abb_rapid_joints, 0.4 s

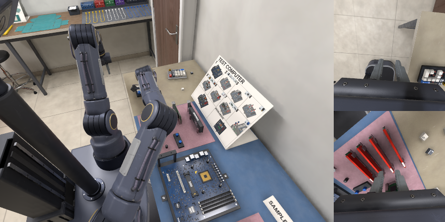R joints -50 76 38 55 -56 85 -66, 332 301 96, 18 -8 -98, 44 90 1, 28. L joints 68 15 -22 79 6 66 0, 101 680 133, 0 0 -100, 100 -1 0, 29. Torso joints 504. Base. Camera 199 -317 770, 19 64 -74, 95 -31 -2
T_ROB_R: MoveAbsJ [-50.3,76.5,38.1,54.6,-55.6,84.6,-66.5], vmax, fine, tool0;
T_ROB_R: g_MoveTo 27.6;
T_ROB_L: MoveAbsJ [67.6,15.4,-22.0,79.2,5.7,66.4,0.2], vmax, fine, tool0;
T_ROB_L: g_MoveTo 28.5;
Set_torso [504.3];
Set_base [0.0,0.0,0.0];

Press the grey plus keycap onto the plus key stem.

T_ROB_R: MoveAbsJ [-37.1,65.7,34.0,70.5,-49.9,83.0,-37.6], vmax, fine, tool0;
T_ROB_L: MoveAbsJ [67.6,15.5,-22.0,79.2,5.8,66.3,0.2], vmax, fine, tool0;
Set_base [0.0,-0.2,0.0];
